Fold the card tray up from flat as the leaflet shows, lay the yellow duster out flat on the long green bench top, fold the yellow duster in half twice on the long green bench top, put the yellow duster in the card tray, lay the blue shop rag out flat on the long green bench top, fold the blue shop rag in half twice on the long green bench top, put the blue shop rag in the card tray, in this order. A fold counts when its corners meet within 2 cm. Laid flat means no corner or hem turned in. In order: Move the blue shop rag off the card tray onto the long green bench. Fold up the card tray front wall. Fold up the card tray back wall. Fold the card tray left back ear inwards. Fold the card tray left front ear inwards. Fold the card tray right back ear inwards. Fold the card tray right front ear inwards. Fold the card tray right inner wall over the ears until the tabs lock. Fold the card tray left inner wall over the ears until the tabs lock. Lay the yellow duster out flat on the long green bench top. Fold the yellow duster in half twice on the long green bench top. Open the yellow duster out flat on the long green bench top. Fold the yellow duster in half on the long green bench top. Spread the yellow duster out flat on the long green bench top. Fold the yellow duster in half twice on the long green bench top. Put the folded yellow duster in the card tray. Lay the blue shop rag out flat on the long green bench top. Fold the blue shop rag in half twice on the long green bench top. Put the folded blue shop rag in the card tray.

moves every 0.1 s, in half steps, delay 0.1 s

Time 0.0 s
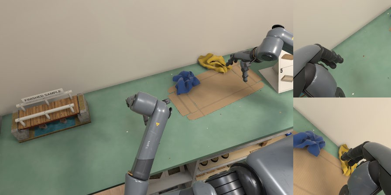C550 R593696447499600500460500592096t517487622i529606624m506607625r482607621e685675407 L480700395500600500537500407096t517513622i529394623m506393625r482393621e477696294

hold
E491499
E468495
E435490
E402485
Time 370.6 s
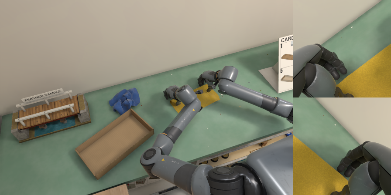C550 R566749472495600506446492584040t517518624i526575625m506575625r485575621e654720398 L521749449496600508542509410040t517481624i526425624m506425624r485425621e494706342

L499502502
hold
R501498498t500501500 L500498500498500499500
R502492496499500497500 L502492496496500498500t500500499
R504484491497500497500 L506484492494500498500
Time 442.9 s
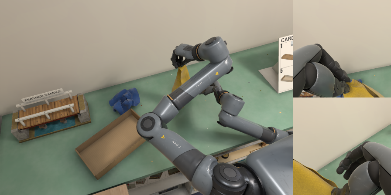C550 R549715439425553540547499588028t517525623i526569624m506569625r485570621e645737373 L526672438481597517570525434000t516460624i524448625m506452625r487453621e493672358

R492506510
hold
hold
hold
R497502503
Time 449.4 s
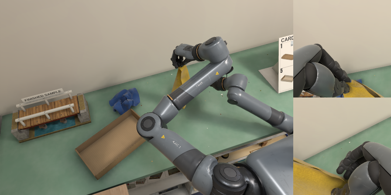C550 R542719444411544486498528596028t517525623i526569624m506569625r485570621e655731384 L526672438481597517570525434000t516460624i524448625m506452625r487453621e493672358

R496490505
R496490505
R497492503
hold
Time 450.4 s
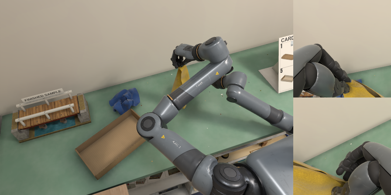C550 R541717445411544486498528596020t517528623i525566624m506565625r486565621e653730386 L526672438481597517570525434000t516460624i524448625m506452625r487453621e493672358

Rt500503500i500496500m500495500r500495500
Rt500503500i500496500m500495500r500495500
R500500500t500504500i500496500m500495500r500495500
Ri500496500m500495500r500495500
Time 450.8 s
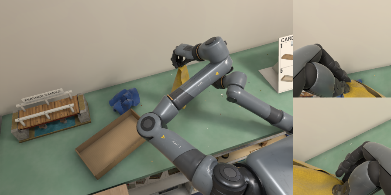C550 R541717445411544486498528596012t517532623i525562624m506559625r486560621e653730386 L526672438481597517570525434000t516460624i524448625m506452625r487453621e493672358

Rt500504500i500495500m500495500r500495500
Rt500504500i500495500m500495500r500495500
Rt499504500i500495500m500494500r500495500
Rt499504500i500495500m500494500r500495500
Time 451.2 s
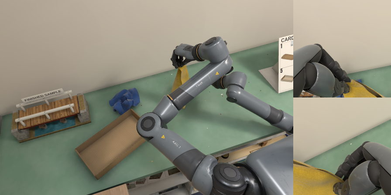C550 R541717445411544486498528596002t517536623i524556625m506553625r487554621e653730386 L526672438481597517570525434000t516460624i524448625m506452625r487453621e493672358

Rt500504500i500495500r500495500
Rt500505500i499494499
Rt500507500
Rt500507498m500496498
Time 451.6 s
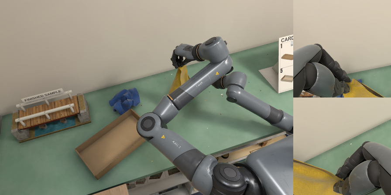C550 R541717445411544486498528596000t517537624i524552625m506550626r487548621e653730386 L526672438481597517570525434000t516460624i524448625m506452625r487453621e493672358

Rt501514495i499492497m500495497
Rt502520493i499488496m500493496
Rt502521492i499488495m500493496
hold
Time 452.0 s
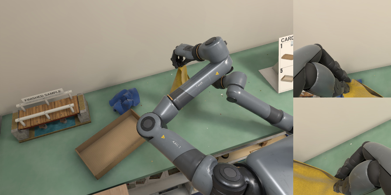C550 R541717445411544486498528596000t517537625i524551625m506550626r487547621e653730386 L526672438481597517570525434000t516460624i524448625m506452625r487453621e493672358

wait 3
Rt502520493
hold
hold
R504496502
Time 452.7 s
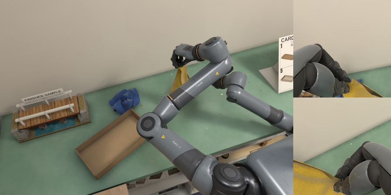C550 R541717445411544486498528596000t517538625i524552625m506550626r487547621e653730386 L526672438481597517570525434000t516460624i524448625m506452625r487453621e493672358

R508492506
R510490508
R510490506
R510490506
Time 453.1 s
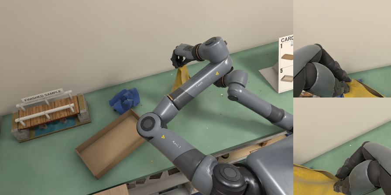C550 R543715446411544486498528596000t517538625i524552625m506550626r487547621e654730387 L526672438481597517570525434000t516460624i524448625m506452625r487453621e493672358

R511490509
R511490509
R510492506
R507494505
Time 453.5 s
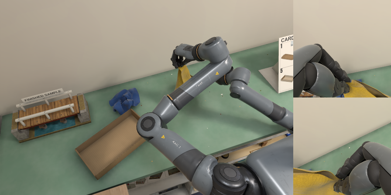C550 R545713448411544486498528596000t517538625i524552625m506550626r487547621e655729387 L526672438481597517570525434000t516460624i524448625m506452625r487453621e493672358

hold
hold
hold
hold
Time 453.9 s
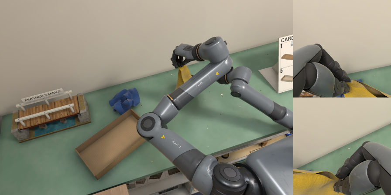C550 R546713448411544486498528596000t517538625i524552625m506550626r487547621e655729388 L526672438481597517570525434000t516460624i524448625m506452625r487453621e493672358

hold
hold
R499504493
R497508486e506502496
R497508481
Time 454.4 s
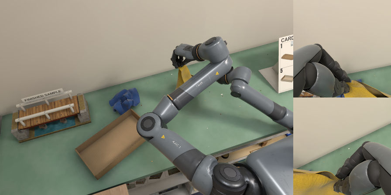C550 R546713448411544486498528596000t517538625i524552625m506550626r487547621e655729387 L526672438481597517570525434000t516460624i524448625m506452625r487453621e493672358

R498508484
R496510483
R496510483
R498508484
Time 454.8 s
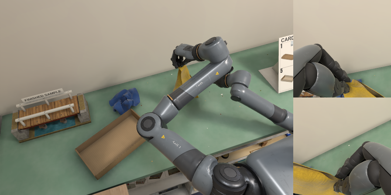C550 R545715444411544486498528596000t517538625i524552625m506550626r487547621e656730386 L526672438481597517570525434000t516460624i524448625m506452625r487453621e493672358

R498508484
hold
R499502497
hold
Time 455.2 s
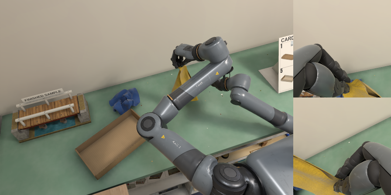C550 R545717441411544486499528596000t517538625i524552625m506550626r487547621e656731384 L526672438481597517570525434000t516460624i524448625m506452625r487453621e493672358

hold
hold
hold
hold
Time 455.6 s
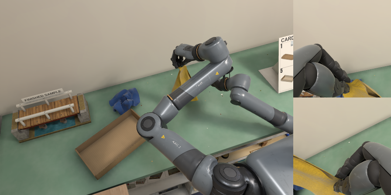C550 R545717441411544486498528596000t517538625i524552625m506550626r487547621e656731384 L526672438481597517570525434000t516460624i524448625m506452625r487453621e493672358

hold
Rt502518493i499489496m500494496r500501500
Rt501511496i500496498m500500498r500505500
Rt500501498i500504499m500507498r499507499
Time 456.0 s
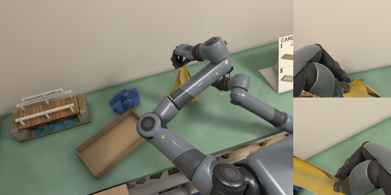C550 R545717441411544486498528596000t517538624i524552625m506550626r487547621e656731384 L526672438481597517570525434000t516460624i524448625m506452625r487453621e493672358

Rt500497499i501511501m500509499r499507499
Ri501508500m500509500r499508500
Rm500505501
Ri500500499m500501500
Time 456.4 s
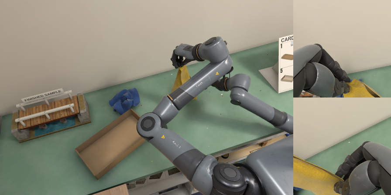C550 R545717441411544486498528596006t517536623i525560625m506558624r487555620e656731384 L526672438481597517570525434000t516460624i524448625m506452625r487453621e493672358

hold
Ri500499500m500499500
hold
hold
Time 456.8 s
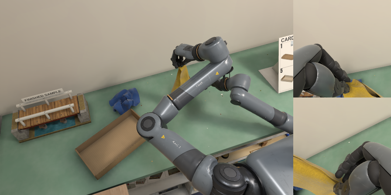C550 R545717441411544486498528596008t516535623i525560625m506559624r486559621e656731384 L526672438481597517570525434000t516460624i524448625m506452625r487453621e493672358

hold
hold
hold
hold
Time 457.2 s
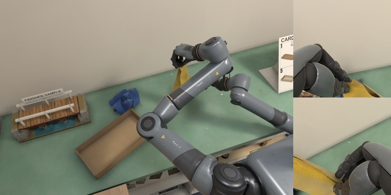C550 R545717441411544486498528596008t516535623i525559625m506559625r486559621e656731384 L526672438481597517570525434000t516460624i524448625m506452625r487453621e493672358

hold
R494498498503502499500t500495500i500505500m500505500r500505500
R488498497503506499500
R485498500503506497500
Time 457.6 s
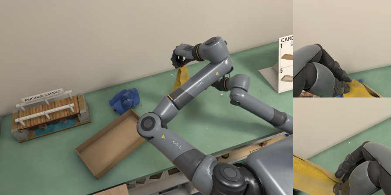C550 R544717441411544487500527596012t516532623i525561625m506561625r486561621e656731384 L526672438481597517570525434000t516460624i524448625m506452625r487453621e493672358

R485500500503506497500
R486500498503506499500
R486500498503508499500
R486498498505508498500
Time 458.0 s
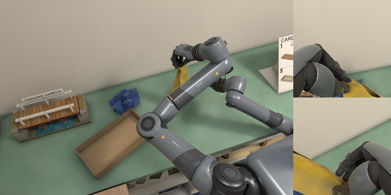C550 R541717441411546493505525597018t516530623i525564625m506564625r486564621e652732384 L526672438481597517570525434000t516460624i524448625m506452625r487453621e493672358

R486498498505506498500
R485498500503506499500
R487498501503506499500
hold
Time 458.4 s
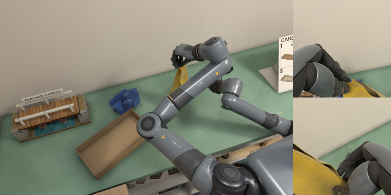C550 R537716441412547498510522597018t516530623i525564625m506564625r486564621e648732384 L526672438481597517570525434000t516460624i524448625m506452625r487453621e493672358

R498500499
hold
hold
hold
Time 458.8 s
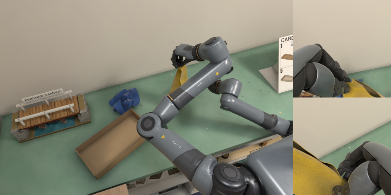C550 R537716442412547499511521597018t516530623i525564625m506564625r486564621e647732383 L526672438481597517570525434000t516460624i524448625m506452625r487453621e493672358

hold
hold
hold
R510500502t500498500i500502500m500502500r500502500
R520498504t500492500i501507500m500508500r499508500
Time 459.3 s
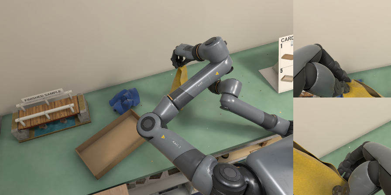C550 R537716442412547499511521597018t516530623i525564625m506564625r486564621e647732383 L526672438481597517570525434000t516460624i524448625m506452625r487453621e493672358

R530498506t500487500i501513500m500513500r499511500
R536500506r499511500
R540500508500498500500e538498498
R539502510503496499500
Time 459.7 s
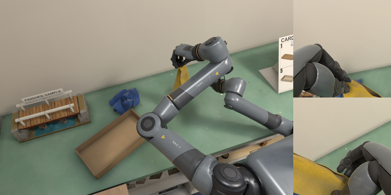C550 R543716443412547499511521597039t516519623i526575625m506575625r485574621e652733382 L526672438481597517570525434000t516460624i524448625m506452625r487453621e493672358

R533510514506490500500m500501500
R526518515510482502500
R517524516512476503500
R508526516514474504500
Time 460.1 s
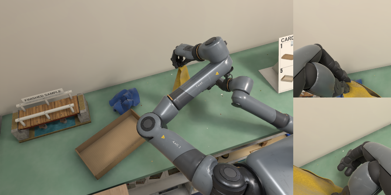C550 R550718445412547495503517598044t516517623i526578625m506577625r485577621e661731382 L526672438481597517570525434000t516460624i524448625m506452625r487453621e493672358

R505528515514472504500
R505526515514474504500
R504524512514476504500
R502522512512478503500
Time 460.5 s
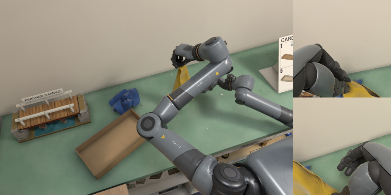C550 R551724448413546482483507598044t516516623i526578625m506578625r485577621e669727385 L526672438481597517570525434000t516460624i524448625m506452625r487453621e493672358

R502518510508482501500
R503512508506488500500
hold
hold
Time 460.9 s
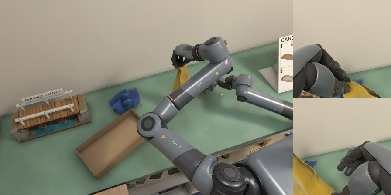C550 R552728450416547473470500595044t516516623i526578625m506578625r485577621e673722389 L526672438481597517570525434000t516460624i524448625m506452625r487453621e493672358

hold
hold
hold
hold
R500500500
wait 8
R502498494500506500500t501504500i500495500m500495500r500496500
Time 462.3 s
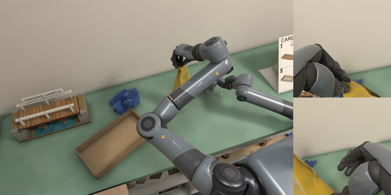C550 R552728450416547473470499595044t516516623i526578625m506578625r485577621e673722389 L526672438481597517570525434000t516460624i524448625m506452625r487453621e493672358

R505498487500514500500t501505500r500495500
R507496479502520501500t500501500i500499500m500499500
R508496475502526501500t500505500i500497500m500499500e479546441 L499498497
R509494473500528500500t500501500i500498500m500499500
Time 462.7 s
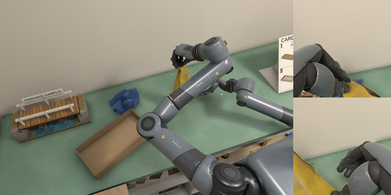C550 R553728448413547483481499598038t517520623i526574625m506574625r485573621e672727383 L526672438481597516570525434000t516460624i524448625m506452625r487453621e493672358

R509494473500530500500t500503500i500496500
R509494473500530500500t501509498i500494498m500496499
R507494473500528500500t500499500i500501500m500499500
R500496474500528500500t500498500i500502500
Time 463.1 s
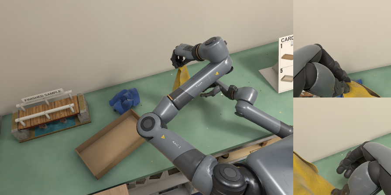C550 R555726443412547503503499600028t517526623i525569624m506571624r485572621e665737369 L525672438481597516570525434000t516460624i524448625m506452625r487453621e493672358

R493498475500530500500
R484502476500530500500e454516459
R478502476500528500500e465508479
R475502477500528500500e469504491
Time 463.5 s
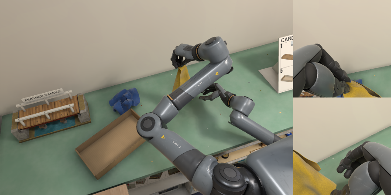C550 R554726438415547522524499597033t517522623i526572625m506572625r485572621e655742357 L525671438481597517570525434000t516460624i524448625m506452625r487453621e493672358

R475504477500528500500e467502501
R474504480500528500500e468500510
R469506485499524502500e467498521
R467512497500516500500e475494533
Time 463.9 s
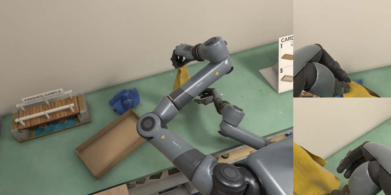C550 R548727434421547539544499590033t517522623i526572625m506572625r485572621e648742357 L526671438481597517570525434000t516460624i524448625m506452625r487453621e493672358

R468516509e486490544
R472516515500502500500e495486548
R477516514e498486547
R482512512e500488537
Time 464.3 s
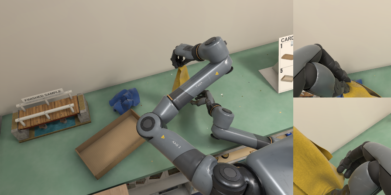C550 R542730436423546544549499587033t517522623i526572625m506572625r485572621e644740365 L525672438481597517570525434000t516460624i524448625m506452625r487453621e493672358

R486508507
R492504503e498494514
hold
hold
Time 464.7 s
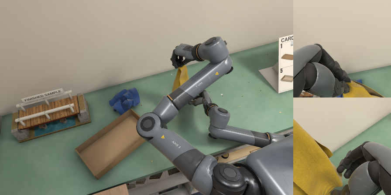C550 R539732438423547544549499587033t517522623i526572625m506572625r485572621e644738371 L525672438481597517570525434000t516460624i524448625m506452625r487453621e493672358

hold
hold
hold
hold
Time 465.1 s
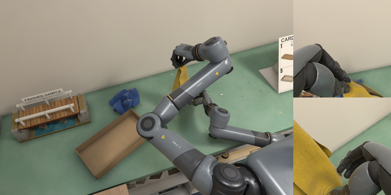C550 R539732438423547544549499587033t517522623i526572625m506572625r485572621e644738371 L525672438481597517570525434000t516460624i524448625m506452625r487453621e493672358

hold
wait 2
R495498502e498496510
R490496504e496492520
R488494508e495490524
